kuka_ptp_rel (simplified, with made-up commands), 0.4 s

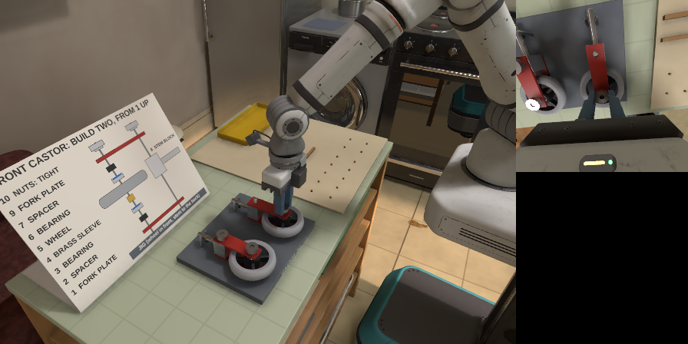R joints -49 37 98 0 45 47, 426 424 888, 0 0 -100, 4 -100 0, 23. Torso joints 480. Camera 87 975 1453, 48 -65 -59, -81 -59 -1

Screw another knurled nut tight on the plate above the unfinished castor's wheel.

PTP_REL {A1 -0.04, A2 0.00, A3 0.15, A4 -0.14, A5 -0.32, A6 46.98}
GRIP(14.2)
